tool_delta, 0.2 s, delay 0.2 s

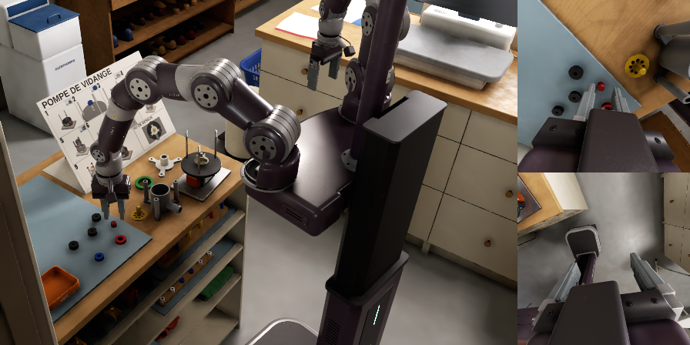R 245 849 1539, 0 100 0, 67 0 74, 94. L -333 1107 1187, 0 100 0, 100 0 5, 32. Base. Camera 1159, 4 62 78, 100 -6 0

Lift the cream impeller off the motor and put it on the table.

R499501500500500500500 L549557432500500516529 B500500500
